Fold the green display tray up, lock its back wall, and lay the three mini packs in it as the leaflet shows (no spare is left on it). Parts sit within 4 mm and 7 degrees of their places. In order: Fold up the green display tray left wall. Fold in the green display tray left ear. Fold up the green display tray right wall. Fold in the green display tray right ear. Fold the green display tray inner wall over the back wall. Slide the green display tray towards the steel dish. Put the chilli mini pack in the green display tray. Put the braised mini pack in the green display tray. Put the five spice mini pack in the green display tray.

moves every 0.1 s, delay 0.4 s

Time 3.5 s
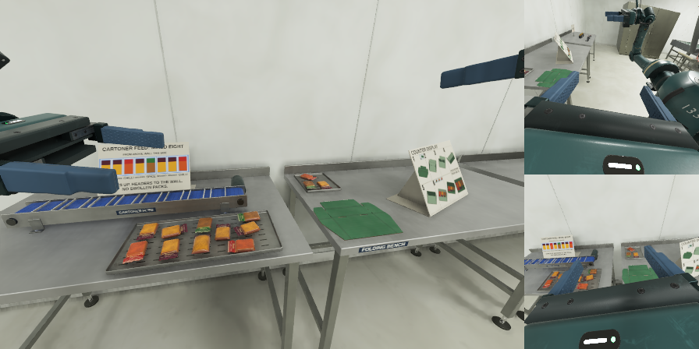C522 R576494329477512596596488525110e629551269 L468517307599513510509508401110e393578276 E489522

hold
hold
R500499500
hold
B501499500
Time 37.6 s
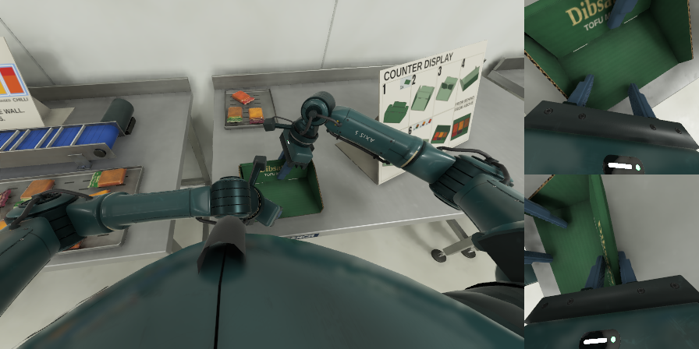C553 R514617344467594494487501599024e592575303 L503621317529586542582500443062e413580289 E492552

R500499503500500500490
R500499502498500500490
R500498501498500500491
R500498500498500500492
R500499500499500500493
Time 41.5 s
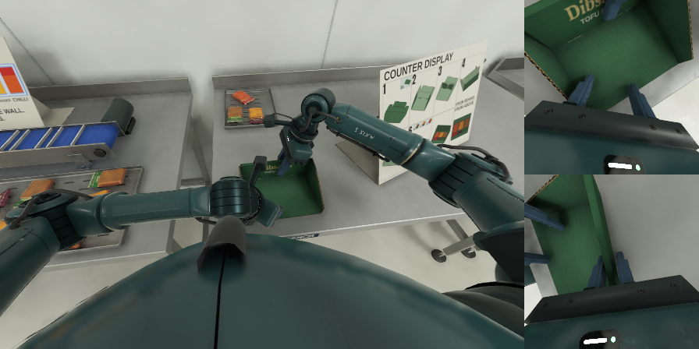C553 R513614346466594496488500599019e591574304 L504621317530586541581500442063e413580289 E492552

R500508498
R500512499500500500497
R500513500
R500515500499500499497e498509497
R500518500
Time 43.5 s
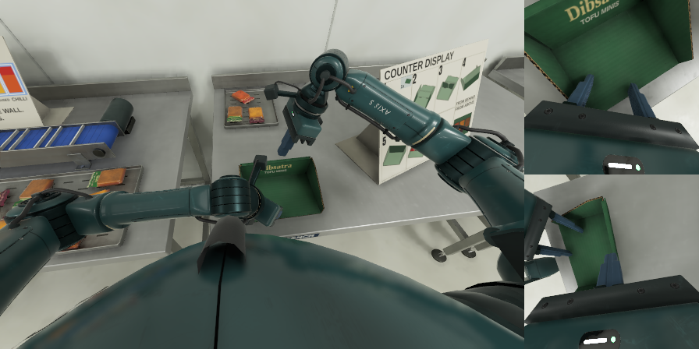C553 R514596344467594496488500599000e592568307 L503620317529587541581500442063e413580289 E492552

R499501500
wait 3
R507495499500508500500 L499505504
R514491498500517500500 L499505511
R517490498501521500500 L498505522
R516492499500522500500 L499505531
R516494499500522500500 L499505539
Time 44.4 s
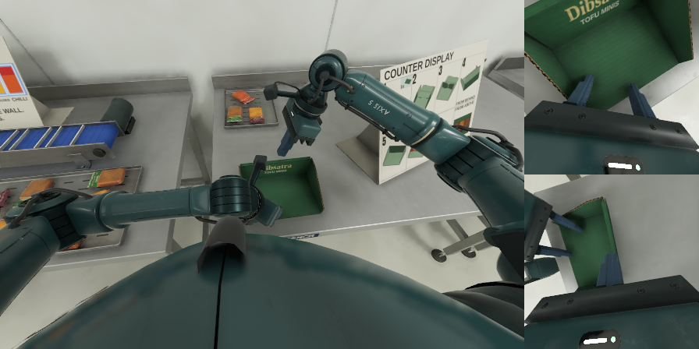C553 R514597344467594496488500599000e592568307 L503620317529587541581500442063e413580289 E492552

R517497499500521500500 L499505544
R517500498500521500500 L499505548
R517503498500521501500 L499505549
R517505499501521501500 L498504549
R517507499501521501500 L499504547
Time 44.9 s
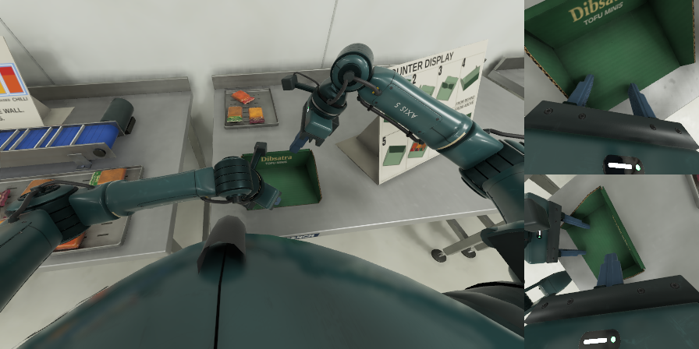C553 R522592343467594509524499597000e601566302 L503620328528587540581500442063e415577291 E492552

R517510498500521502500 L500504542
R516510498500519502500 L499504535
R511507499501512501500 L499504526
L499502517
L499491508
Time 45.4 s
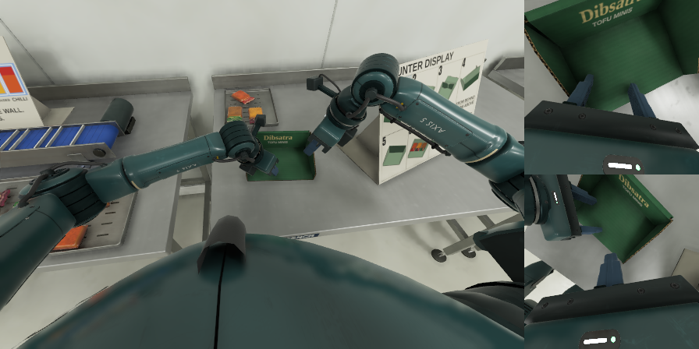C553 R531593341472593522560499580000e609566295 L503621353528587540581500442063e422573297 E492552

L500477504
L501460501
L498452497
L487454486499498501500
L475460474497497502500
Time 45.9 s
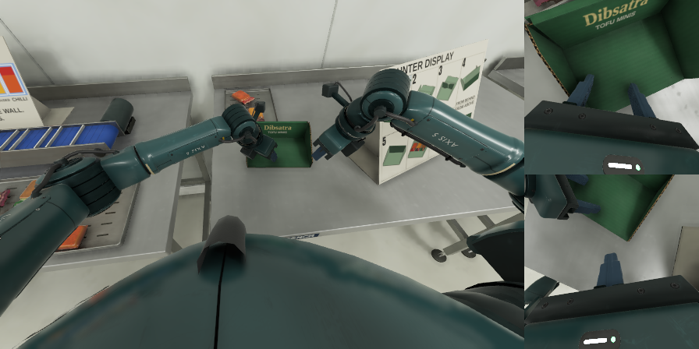C553 R536596341475593528574500568000e613566290 L503620364528588539581500442063e427570299 E492552

L467464467496496502500
L465468464496496502500
L463473462496496502500
L462477461496495503500
L460483459496495503500
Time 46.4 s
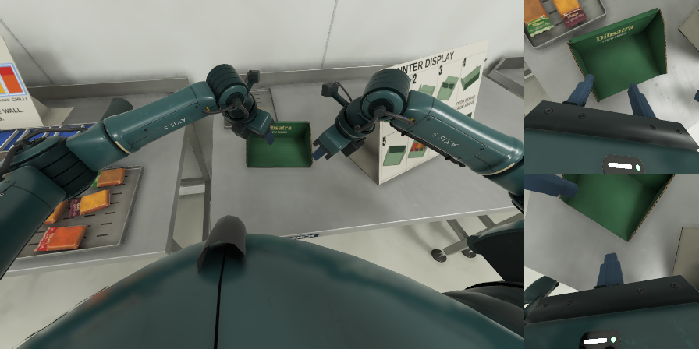C553 R535596341475593528573500568000e613566290 L497597359526588539583500444063e419560301 E492552

L462489461496495502500
L475495475497497502500
L491499491498499501500
hold
hold
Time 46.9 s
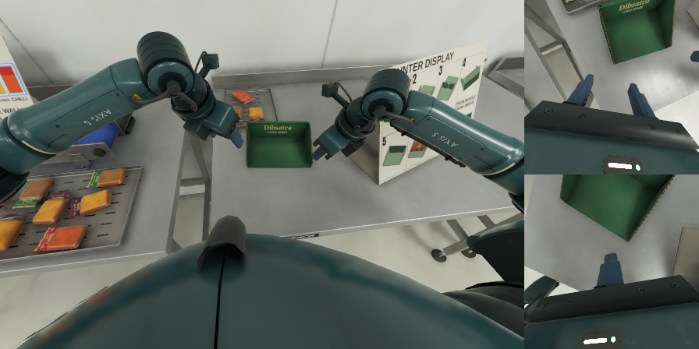C553 R535596341474593528573500568000e613566290 L477582339520591536587500451063e400555293 E492552

L500501500
hold
hold
R500499500
hold
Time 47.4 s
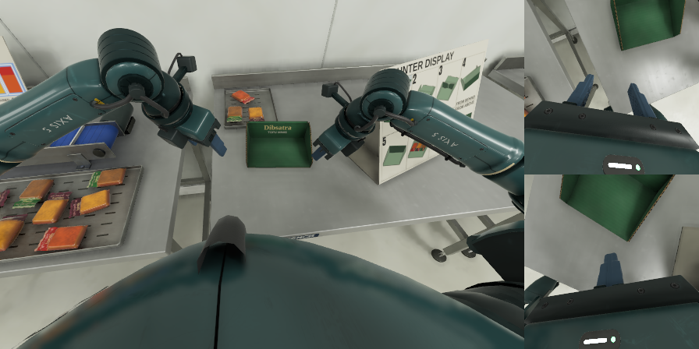C553 R536596341475593528573500568000e613566290 L471581333518592534589500454063e395554290 E492552

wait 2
B500499497
B501496488
B503492475
B505487461
B506483450
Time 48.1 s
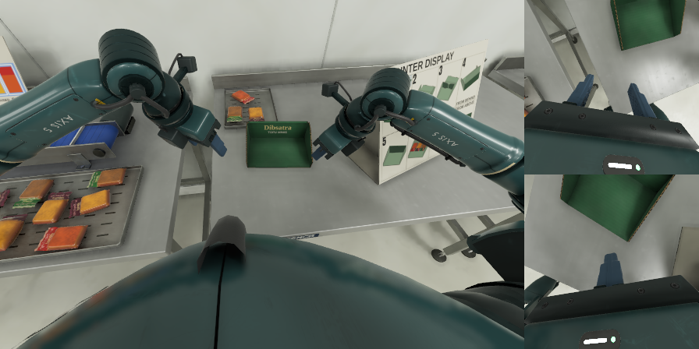C553 R536596341475593528573500568000e613566290 L471581333518593534589500454063e395554290 E492552

B506479440
B507476432
B507475427
B508474424
B507474424
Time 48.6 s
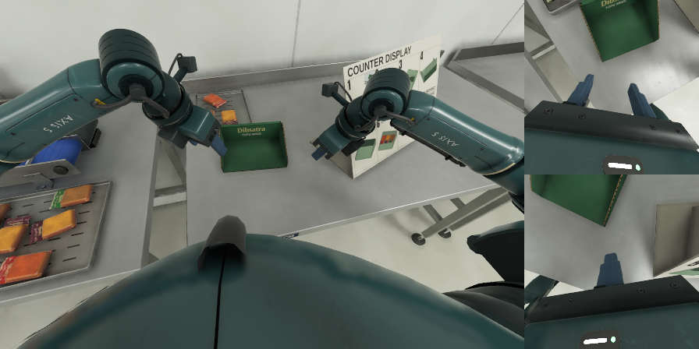C553 R536596341475593528573499568000e610566292 L471581333518593534589500454063e393554287 E492552

B507475426
R500500500 B507477431
B507479439
B506482448
B504486459
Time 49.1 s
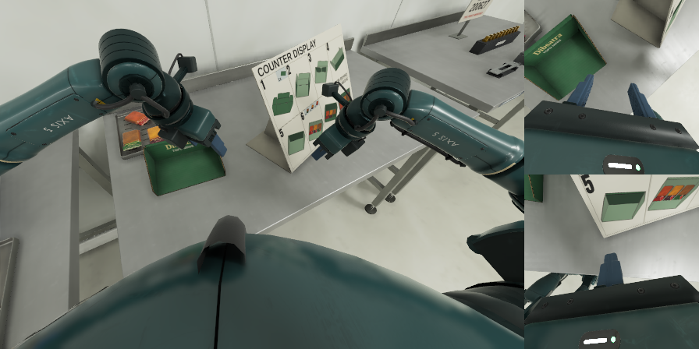C553 R536596340475593528573500568000e609566293 L471581333518593533589500454063e392554286 E492552

B503491471
B502495484
B503499491
B510500482
B521500464
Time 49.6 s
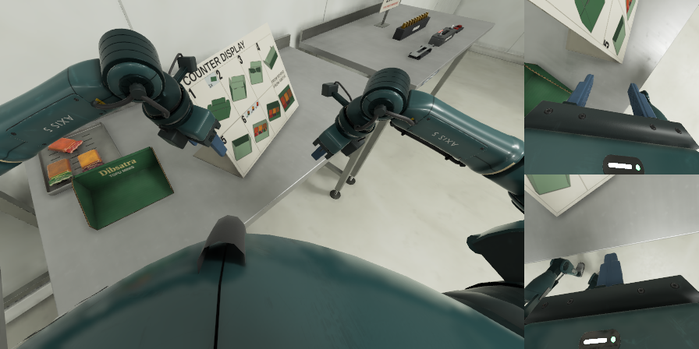C553 R535596341474592528573500568000e611566291 L471581333517593533589500454063e394554288 E492552

B530499448
B534499441
B534498441
B530499448
B522499461
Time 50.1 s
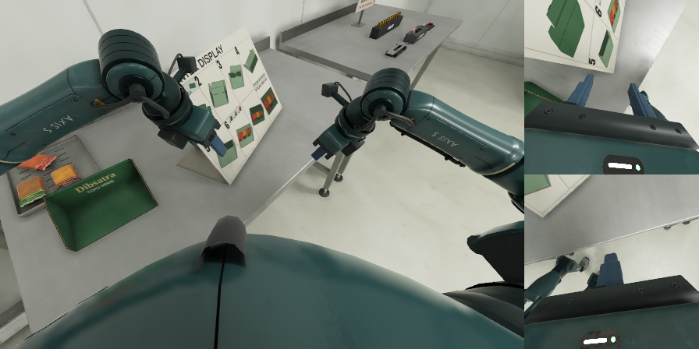C553 R536596341475593528573499568000e612566291 L471581333518592534589500454063e394554286 E492552

B511500480
hold
hold
hold
hold
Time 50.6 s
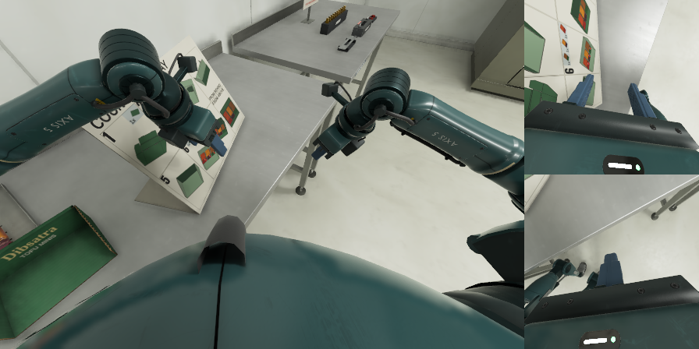C553 R535596340474593528573500568000e612566290 L471581332518593533589500454063e395554288 E492552

hold
hold
E504500
E521498
E549494
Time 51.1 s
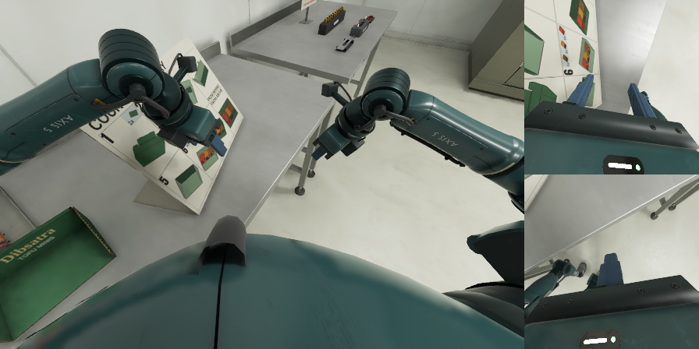C553 R535596341475593528573500568000e613566290 L471581333518593534589500454063e395554290 E492552

E583490
E613486
E636483
E647482
E646482
E632484
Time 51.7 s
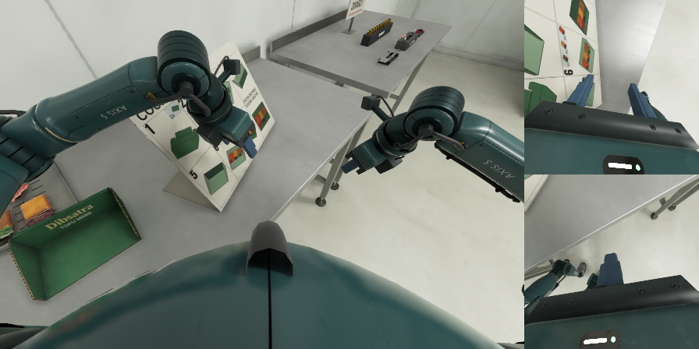C551 R559596330482593533587500550000e623566263 L494582336525593529576500435063e411554311 E505550

E606488
E572492
hold
hold
hold
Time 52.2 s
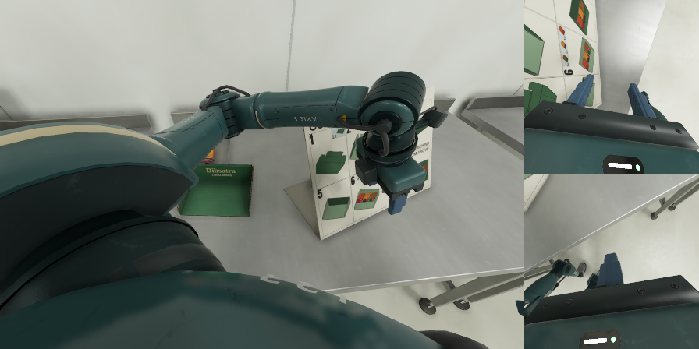C546 R609598262509593537597500477000e611568170 L567583311538593504511500401063e489556350 E548545

hold
hold
hold
hold
L478487503500496500517
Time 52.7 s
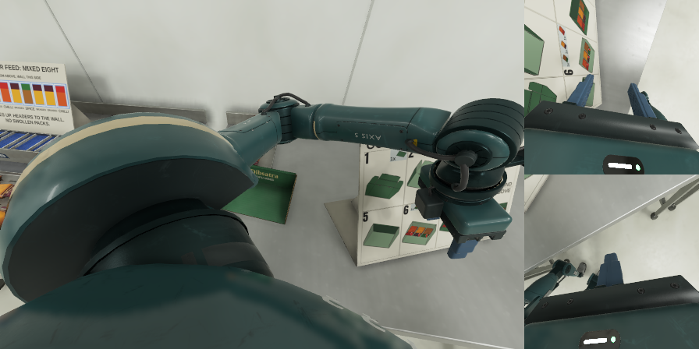C545 R613598241516593534591500459000e597568150 L580584297538593497492500400063e511556350 E559544

L456475507500493501500
L447474515500491501500
L447480523500491501500
L450487531499491502500
L452493538499492502500
L455498543500493501500
L458502546500493501500
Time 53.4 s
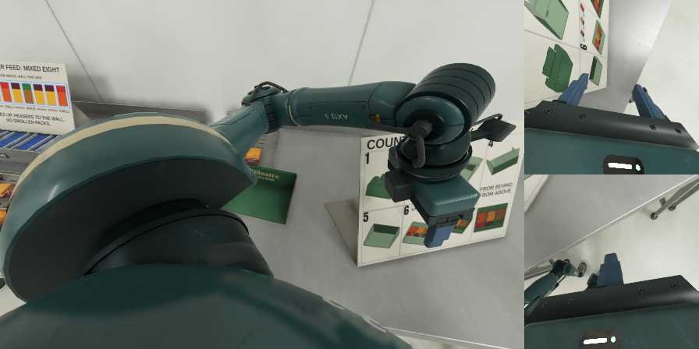C545 R613598241516593535591500459000e598568150 L563575301538593501503500400080e503553354 E559544

L461506547500493501500
L464508549500493501500
L467510550500494501500
L469512551500495501500
L470514552500495500500e455474470
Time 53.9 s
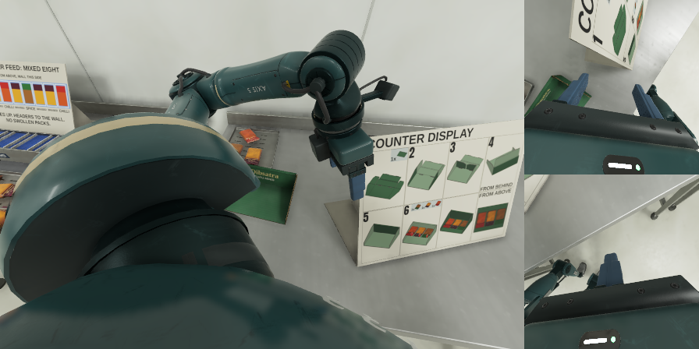C545 R613598241516593535591500459000e597568150 L539573323536593505517499401080e465548359 E559544

L471515553500495500500e468482475
L473516554500495500500
L474517553500495500500
L475518553501495501500
L476518553501496501500
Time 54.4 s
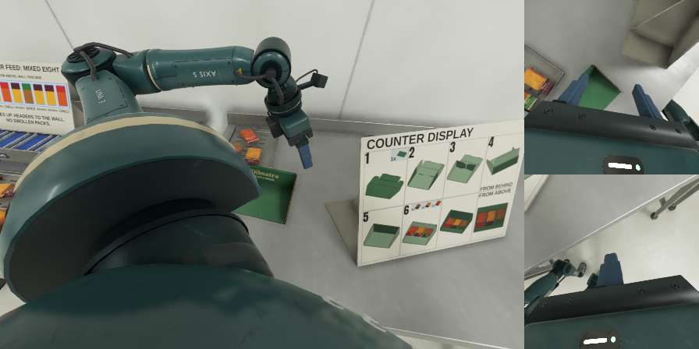C545 R613598241516593534591500459000e597568150 L522579351534594509527499404080e430534346 E559544

L477519553500496500500
L478520553500496500500
L479521554501496500500
L480521553501496500500
L481521553500496501500
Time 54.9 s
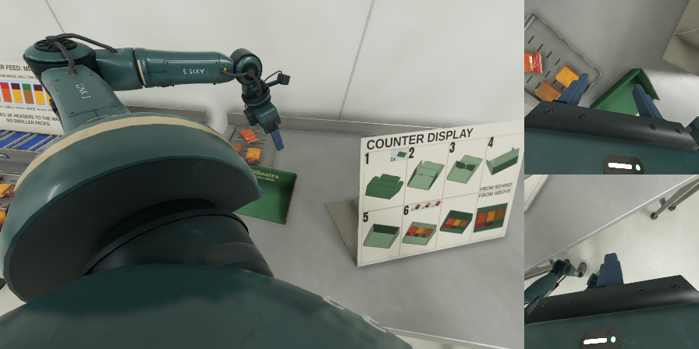C545 R613598241516593534591500459000e597569150 L508588380533594512535499406080e424529340 E559544

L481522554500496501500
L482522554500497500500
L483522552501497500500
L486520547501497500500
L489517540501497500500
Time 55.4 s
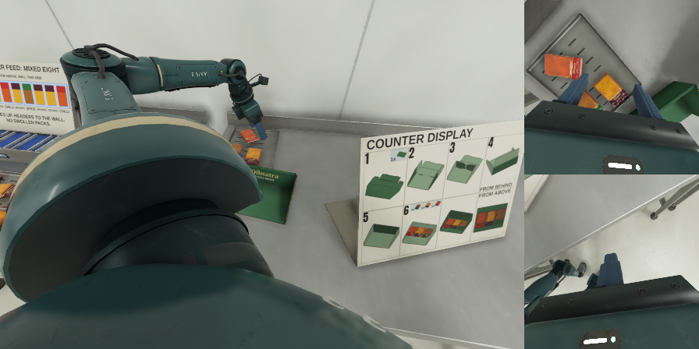C545 R613598241516593534591500459000e597569150 L497599409531594514541500409080e430534345 E559544

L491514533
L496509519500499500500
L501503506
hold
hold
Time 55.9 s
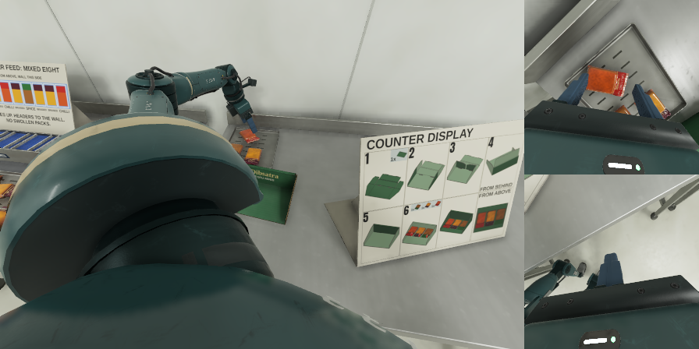C545 R613598241516593534591500459000e597569150 L488610434531594516546500411080e446546354 E559544

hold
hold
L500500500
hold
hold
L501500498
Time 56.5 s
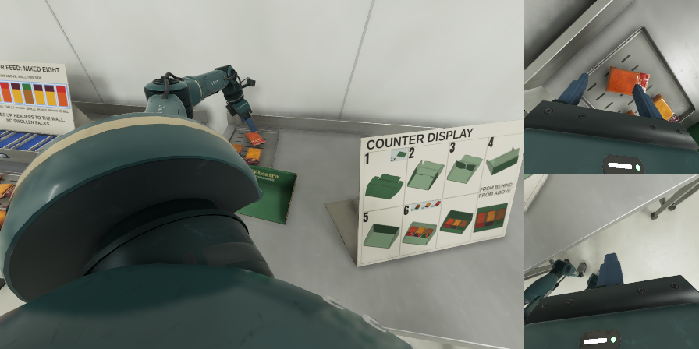C545 R613598241516593534591500459000e597569150 L487611437531594516547500412080e452549356 E559544

L507504489500499501500
L513509480
L511512483500499500500
L504511494
L500512500
L500511500
L500507500
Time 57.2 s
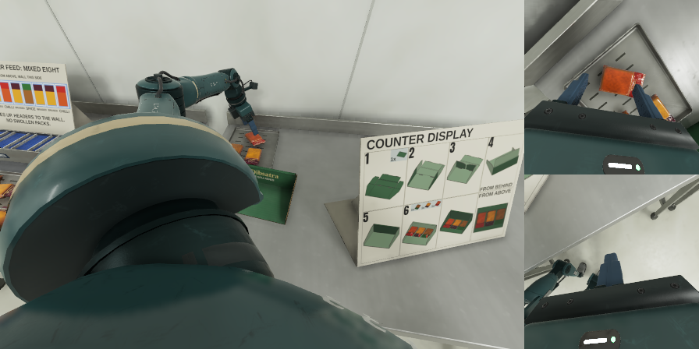C545 R613598241516593534591500459000e597569150 L490613433529594516547501412080e448547355 E559544

L500503500500500500497
hold
L500501500500500500497
L500501500500500500497
L500501500500500500497
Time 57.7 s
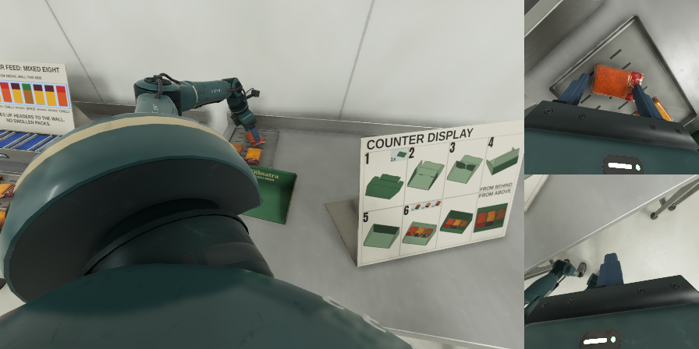C545 R613598241516593534591500459000e597569150 L491619431530594517548500412080e447548355 E559544

L500500500500500500497
L500500500500500500497
L500500500500500500497
L500500500500500500497
L500500500500500500497
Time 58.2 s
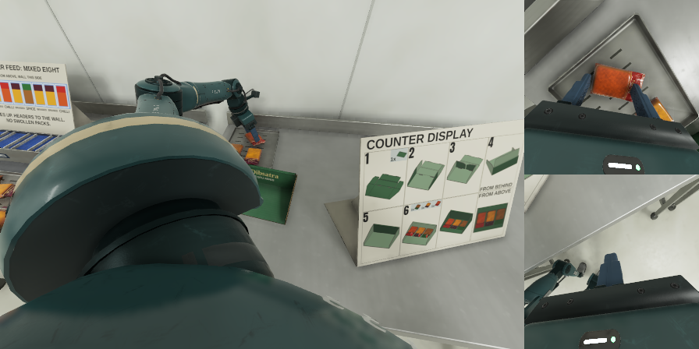C545 R613598241516593534591500459000e597569150 L491619431530594517548500412072e448549355 E559544

L500500500500500500497
L500500500500500500497
hold
L500500500500500500497
hold
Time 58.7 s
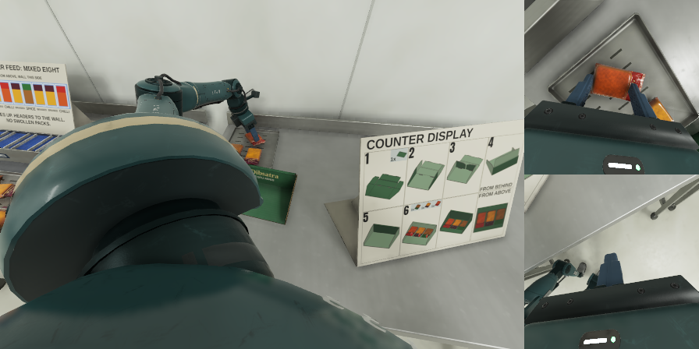C545 R613598241516593534591500459000e597569150 L491619431530594517548500412064e448549355 E559544

L499499500
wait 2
L500500500
hold
L500497500
L500491500
L500481500
L500469500
L499467488500504500500
L497474467500511501500
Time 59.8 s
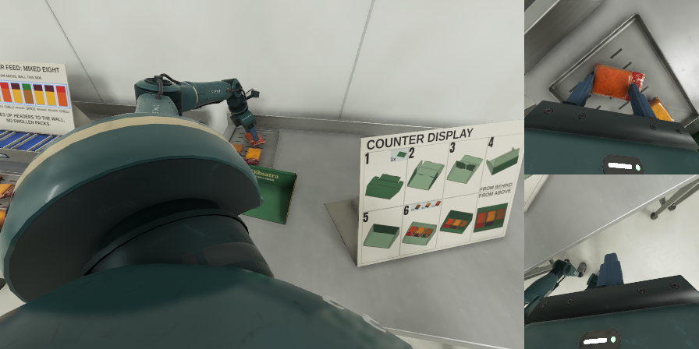C545 R613598241516593534591500459000e597569150 L491619431530594517548500412064e447548355 E559544

L495482451500516501500
L495486445499517501500e464476477
L495489444499517500500
L496491444499518500500
L495494443499518500500
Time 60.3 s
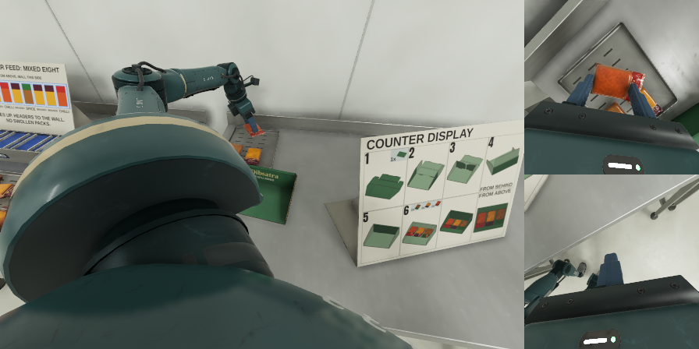C545 R613598241516593534591500459000e597569150 L490605425530594515541501409064e439541352 E559544

L495496443499518500500
L495499443499518499500
L495501443499519499500e481490475
L495504443499519499500
L496506443499518499500
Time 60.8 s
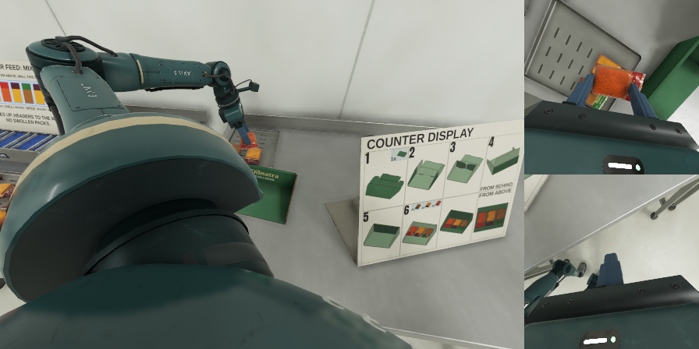C545 R613598241516593534591500459000e598568150 L488599395532595505511501401064e422528339 E559544

L497506456499514499500
L498503478
hold
hold
L501500500500501500500
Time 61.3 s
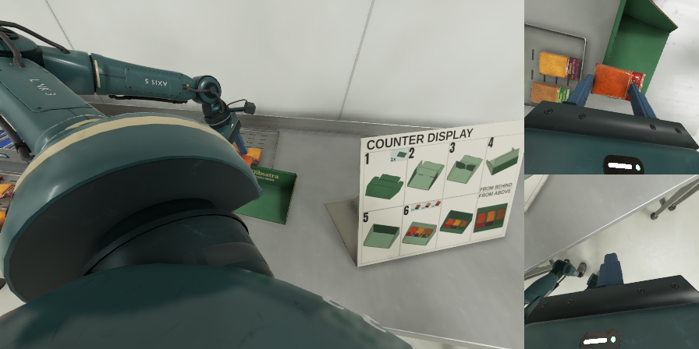C545 R613598241516593534591500459000e597569150 L485601365533594493478501403064e413522325 E559544

L500507499
L498518498
L497526499
L498527500
L499524500
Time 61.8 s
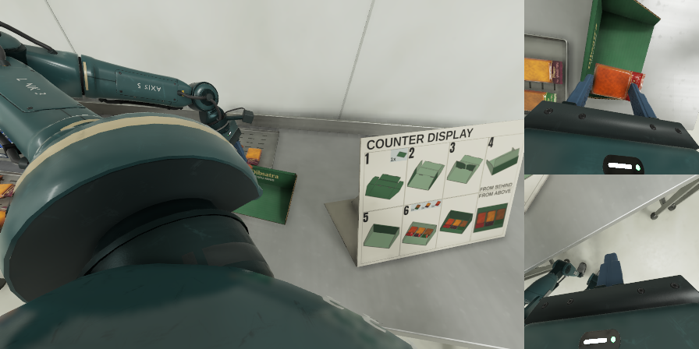C545 R613599241516593534591500459000e597569150 L484601360533594491472500404064e411521323 E559544

L499520500e503507507
L499516500
L500511500
L500508500
L500505500
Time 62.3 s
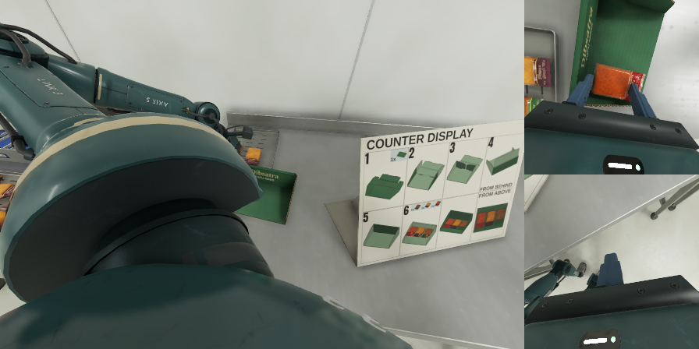C545 R613598241516593534591500459000e597569150 L483613359533594490471500404064e414523327 E559544

L500502500500499500506
L500500501
hold
hold
hold
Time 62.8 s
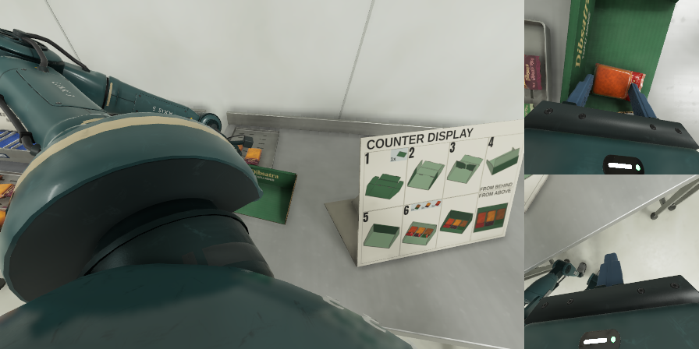C545 R613598241516593534591500459000e597569150 L483619359533594490471500404064e415525330 E559544

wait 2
L500494500
L500487500
L500475500
L500466500
L500462500
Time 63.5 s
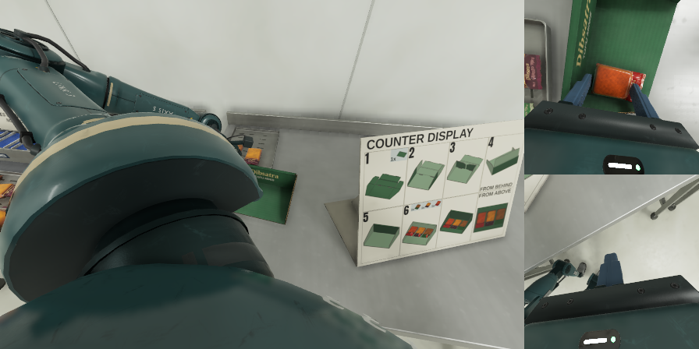C545 R613598241516593534591500459000e597569150 L483619360533594491472500404070e415525330 E559544

L501465503500500500509
L505477522499500499500e501507505
L509491543499498498500
L512502553499497497500
L512507553499498497500
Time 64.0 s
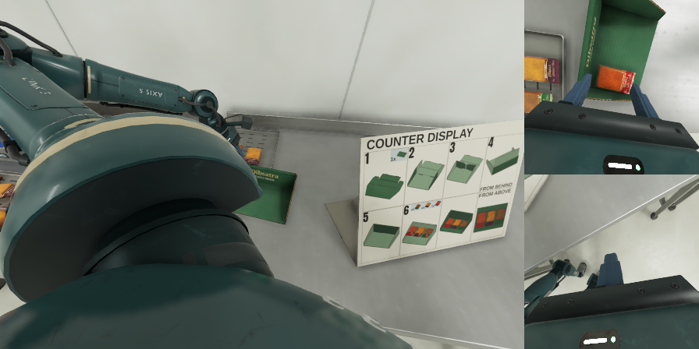C545 R613598241516593534591500459000e597569150 L483603360533594491472501404070e412521324 E559544

L511512552500498497500
L511518551500497497500
L510525549500497497500
L510526544500498497500
L506517527
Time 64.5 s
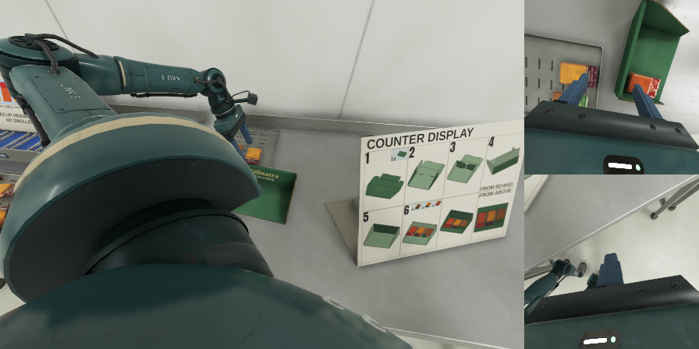C545 R613598241516593534591500459000e597568150 L489601383537592490475500403079e418528334 E559544

hold
L499501501
hold
hold
hold
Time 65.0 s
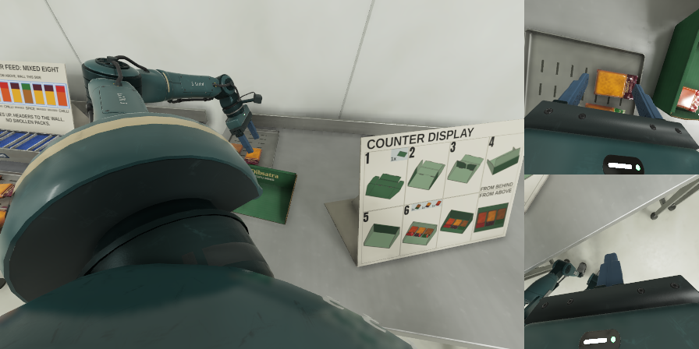C545 R613598241516593534591500459000e597568150 L493611403541590490478499402079e433538348 E559544

L498510498500497500500
L496519497500496500500
L497519498
L500512499500499500500
L500507500
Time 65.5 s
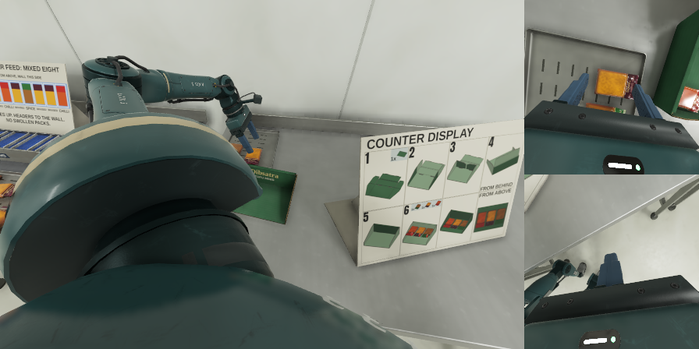C545 R613598241516593534591500459000e597568150 L493611403541591491479500402079e433538348 E559544

L500503500500500500497
L500502500
L500501500500500500497
hold
L500500500500500500497
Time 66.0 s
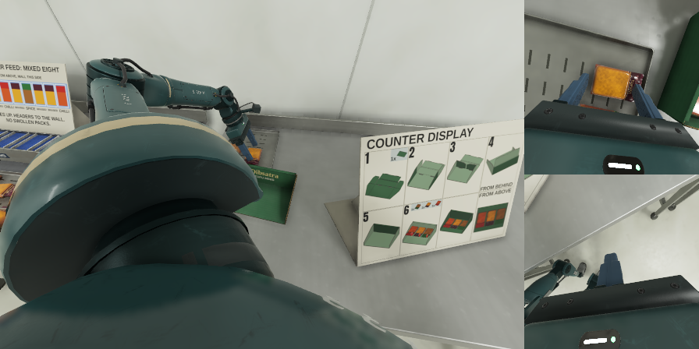C545 R613598241516593534591500459000e597568150 L492618402541591493482500402078e433539348 E559544

hold
L500500500500500500497
hold
L500500500500500500497
hold
